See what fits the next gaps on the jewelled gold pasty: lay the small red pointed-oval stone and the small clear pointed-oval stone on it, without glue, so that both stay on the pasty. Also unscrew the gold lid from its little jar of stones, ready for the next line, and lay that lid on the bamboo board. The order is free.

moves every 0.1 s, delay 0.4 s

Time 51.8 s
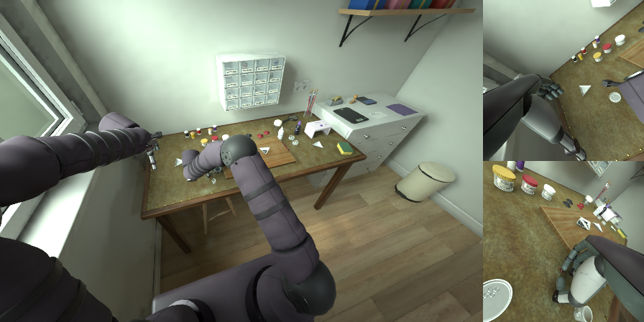C546 R460679405503600503568496573005t516526621i517558623m507535580r491532570l478532563e498570331 L405621380500600500530500405114t515524637i521391641m504391641r487390636l472389618e420535266

R506499505
R507499505
R505499504
hold
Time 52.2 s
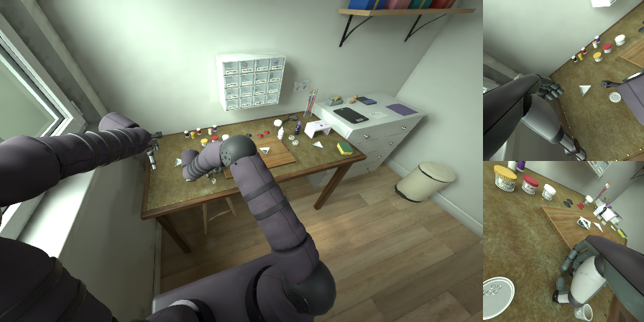C546 R460679405503600503568496573005t516526621i517558623m507535580r491532570l478532563e498570331 L405621380500600500530500405114t515524637i521391641m504391641r487390636l472389618e421535266

hold
hold
hold
R501499499500504500500t500501500i500498499
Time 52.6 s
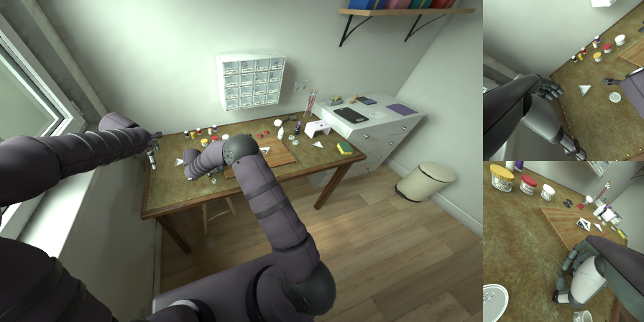C546 R461679407503600503568496573005t516526621i517558623m507535580r491532570l478532563e500570332 L405621380500600500530500405114t515524637i521391641m504391641r487390636l472389618e420535266

R501499499500508500500t500505499i501495498m500500498r500500498l500500498
R500499499500513500500t500502500i500498499m500501500r500499500l500500499
R500500499500517500500t500505499i500495498m500500497r500500498l500501498
R500499500500520500500t500499501i499501501m500500502r500500501l500500501
R500500500500521500500
